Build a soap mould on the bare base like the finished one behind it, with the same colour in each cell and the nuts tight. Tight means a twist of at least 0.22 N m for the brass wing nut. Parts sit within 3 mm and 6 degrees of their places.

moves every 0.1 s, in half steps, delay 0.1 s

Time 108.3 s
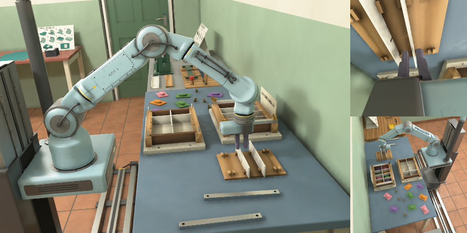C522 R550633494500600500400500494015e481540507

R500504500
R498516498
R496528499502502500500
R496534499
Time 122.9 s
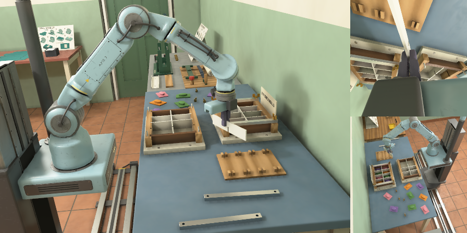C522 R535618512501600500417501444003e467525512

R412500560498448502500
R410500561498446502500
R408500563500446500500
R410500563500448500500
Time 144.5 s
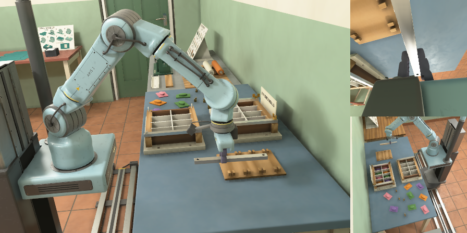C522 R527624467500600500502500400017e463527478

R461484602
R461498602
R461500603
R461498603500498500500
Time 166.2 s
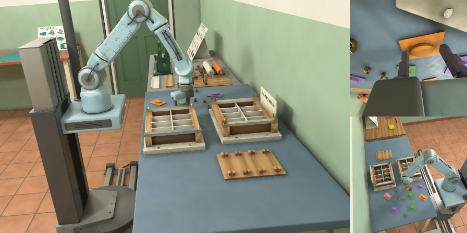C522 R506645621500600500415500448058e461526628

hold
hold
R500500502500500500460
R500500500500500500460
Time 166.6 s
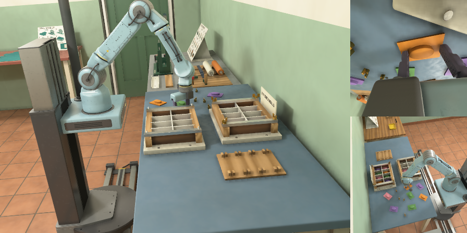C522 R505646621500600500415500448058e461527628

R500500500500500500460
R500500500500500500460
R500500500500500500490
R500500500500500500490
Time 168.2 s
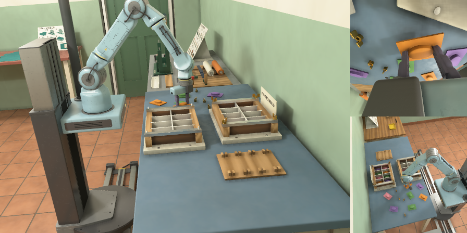C522 R505637620500600500414500449045e456522629

R496430438500522500500
R496440417500530500500
R495458405500536500500
R495482403500536500500e494504458
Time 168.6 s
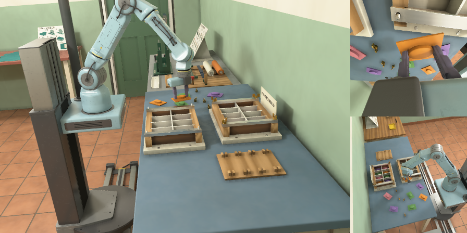C522 R504623606501600500406501466045e448516626

R494494407500536500500
R495502424500530500500
R499506443500520500500
R500520467500512500500
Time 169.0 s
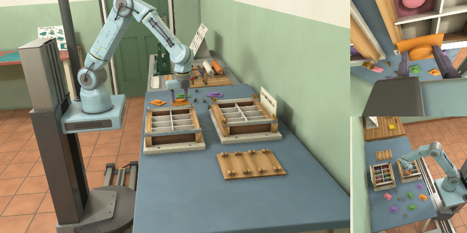C522 R503622587501600500400501490045e448518617

R499536486
R500532498
R500520500
hold
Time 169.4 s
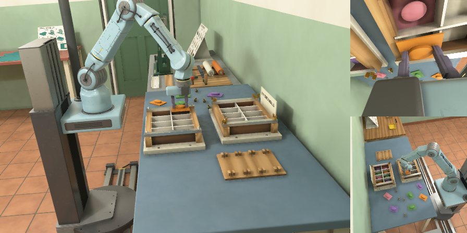C522 R503628584501600500400501494045e451521614

hold
R500500502
hold
hold
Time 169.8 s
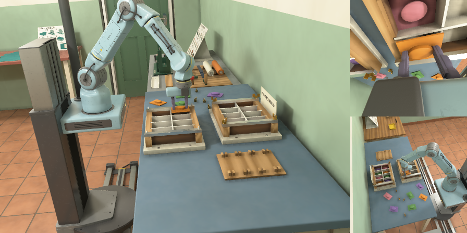C522 R503629584501600500400501494045e452522614

R498504502
R499508504
R501514504
R501516504
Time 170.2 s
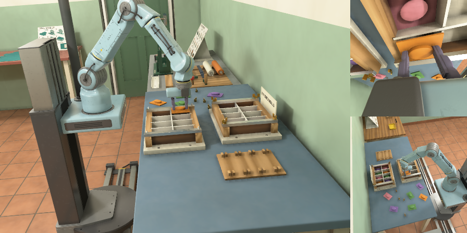C522 R503631585501600500400501494045e453522614

R500516502
R500512500
hold
hold
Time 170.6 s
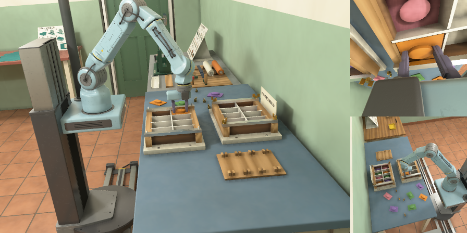C522 R503633585500600500400500494045e454523614

R500500500
hold
R500502500
R500510500
R500522500
R500532500
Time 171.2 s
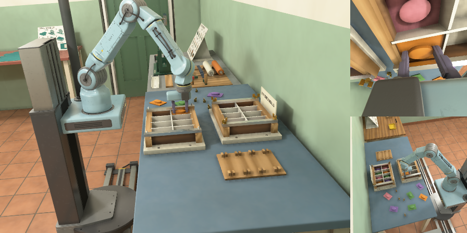C522 R503634585501600500400501494045e455524613

R500534500
R500526500
R500512500
R500504500
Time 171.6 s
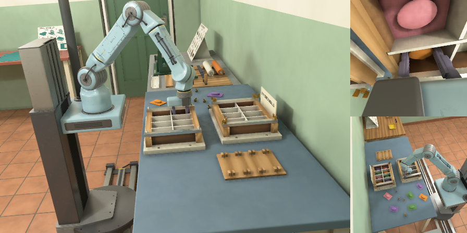C522 R503641585501600500400501494045e458527612

R500504500
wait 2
R502504500
R504504499500500500514
R504504501500500500505
hold
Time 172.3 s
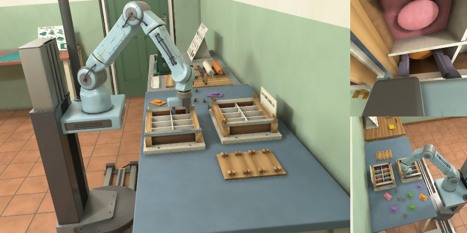C522 R504641585501600500400501494048e458528612

R500500500
R500496500
R500480500
R500458500
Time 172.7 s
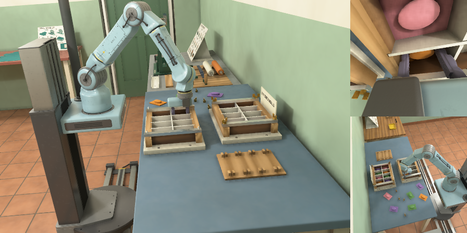C522 R504641585500600500400500494050e458528612

R500436502
R504426507
R518440529500504500500
R534464557500508500500
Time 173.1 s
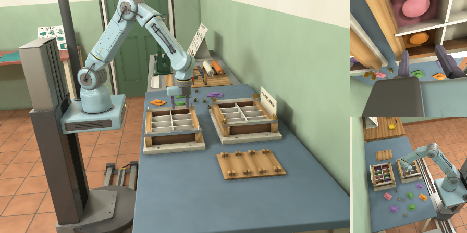C522 R504627586501600500400501494050e452521615

R547486580500510500500
R550496590500512500508
R553500593500514500500
R554502597500514500500
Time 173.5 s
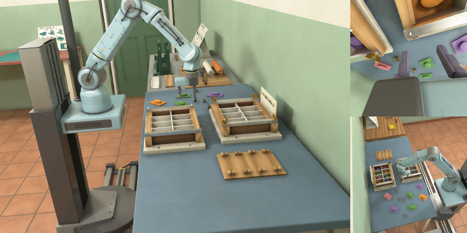C522 R515624604501600500400501503058e454521626

R554500595500512500500
R553500593500512500500e525522544
R553500593502514500500e525524544
R553500593502514500500e528528549
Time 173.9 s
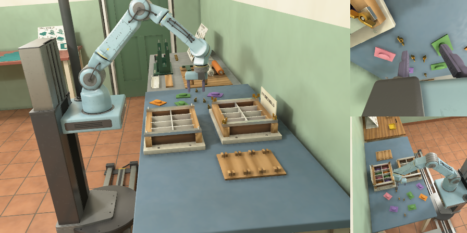C522 R528624628500600500401500515058e462527640

R553502591500512500500e529532551
R555502593500512498500e529536551
R556502595500512498500
R556502595500512500500
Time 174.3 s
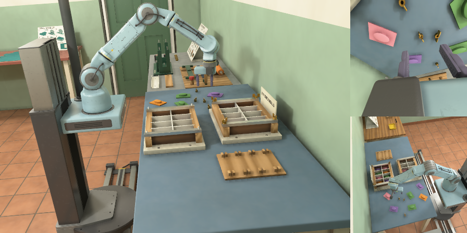C522 R539624646501600500403501523058e467532649

R553510591500512500500
R552522588502512500500
R540542570502510500500
R528560548500506498500
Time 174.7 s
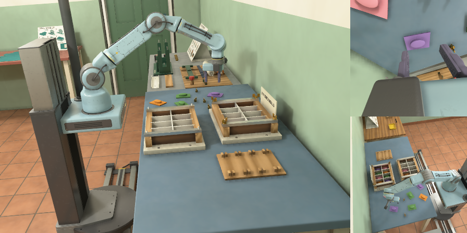C522 R551627666500600500405500532058e474544660

R515560524500502498500
R506552509
R500536500
R500516498
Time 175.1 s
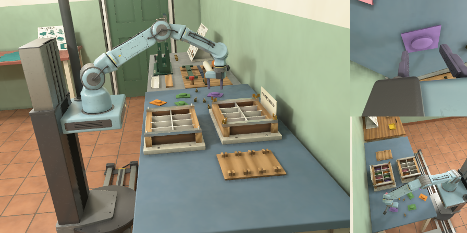C522 R553640671501600500406501534058e479555664

R500506498
hold
hold
hold
R500506500
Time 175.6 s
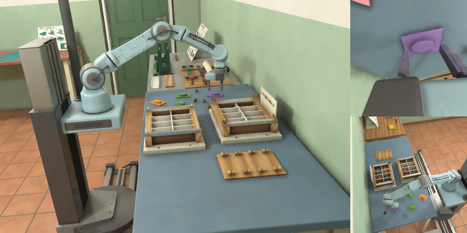C522 R553641671501600500406501534058e479556664

R498514500
R496522501
R494524501
R496518503
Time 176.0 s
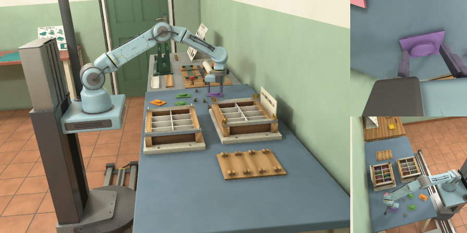C522 R553644671501600500406501534058e480557664

R496508503
hold
R500500500
R502500500500500500460
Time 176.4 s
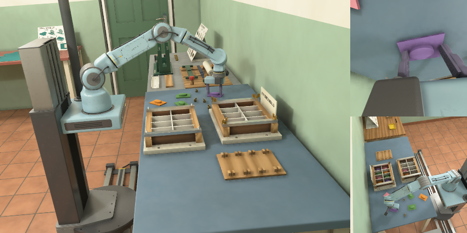C522 R552646671501600500406501534058e480557665

R500500500500500500460
R500500498500500500460
R500500500500500500460
R500500500500500500490
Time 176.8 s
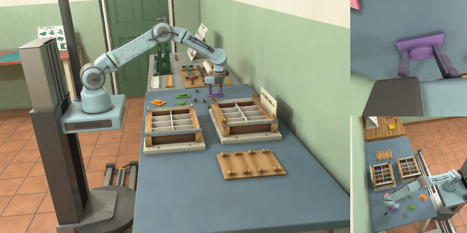C522 R552646671501600500406501534046e480557665

R500500500500500500490
R500498500500500500490
R500486500
R500474500
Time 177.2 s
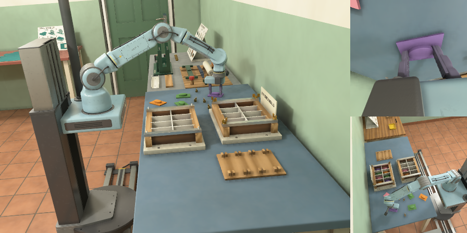C522 R552646671501600500406501534045e480557665

R500470500
R500474500
R498486500
hold
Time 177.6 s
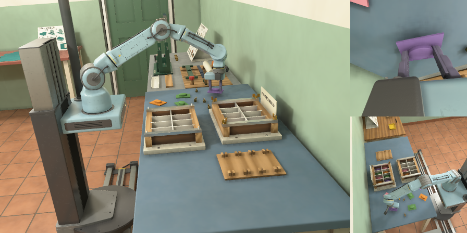C522 R552640671501600500406501534045e478554665

R500500500
hold
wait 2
R494478489
R483456477500498502500
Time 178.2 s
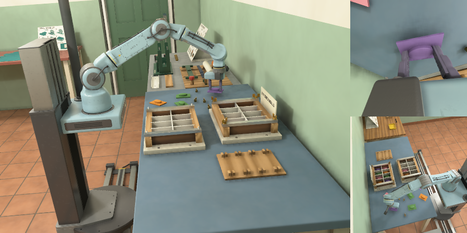C522 R552639671501600500406501534045e478554665

R467440458500494500500
R453440440500492500500
R443452428500490502500
R437472421500490502500
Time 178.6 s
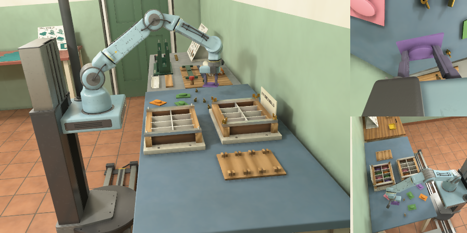C522 R544627660501600500404501529045e472541660

R437488417500490500500
R434496415500490500500
R435500417498488502500e467458447
R433500418498488502500e465462448
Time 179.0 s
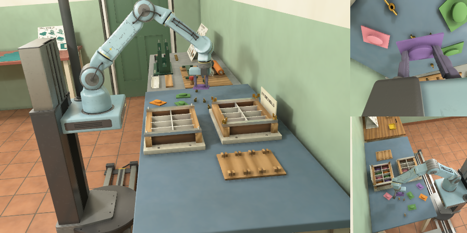C522 R529625642501600500402501521045e463528650

R435498417500490500500
R435498417500490500500
R435500417500490500500
R432500414500490500500
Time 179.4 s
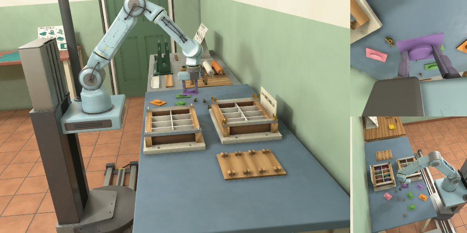C522 R515624623501600500401501513045e455521639

R432500416500490502500
R435500421498490502500
R435500419498490500500
R435498417500488500500
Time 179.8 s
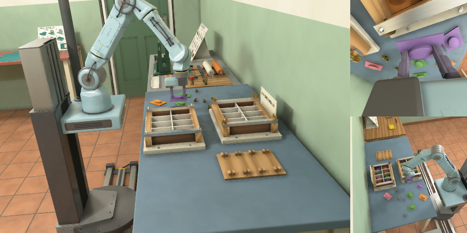C522 R500625605501600500400501505045e448516628

R437500419500490500500
R440500422500490500500
R451500436500492502500
R464502452500494502500
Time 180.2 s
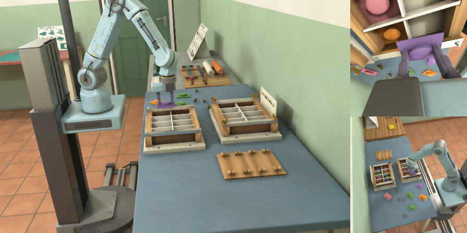C522 R486624588501600501400501496045e440513619

R478510474
R489516488
R499520496
R500518500
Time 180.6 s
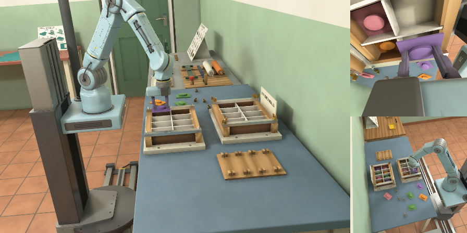C522 R482627582500600501400500494045e439513614

R500510502
hold
R500500500
hold
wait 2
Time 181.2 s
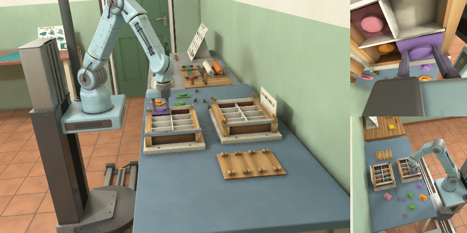C522 R482629582500600501400500495045e441514613

R499502504
R498506509498500500500
R499510506
R498516502
R500516500
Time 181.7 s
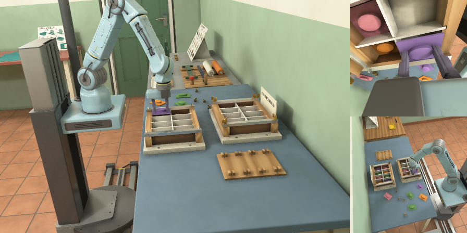C522 R482630584500600500400500495045e442515614

R500512500
R500506500
hold
hold
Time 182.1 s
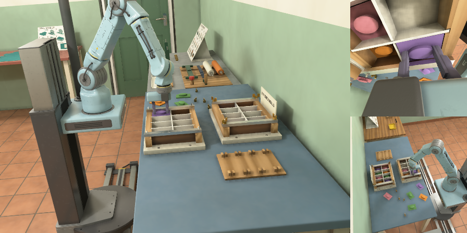C522 R482633584500600500400500495045e443516613

R500510500
R500522500
R500532500
R500534500
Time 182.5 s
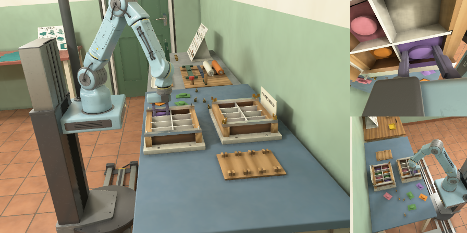C522 R482635584500600500400500495045e445517612

R500526500
R500516500
hold
hold
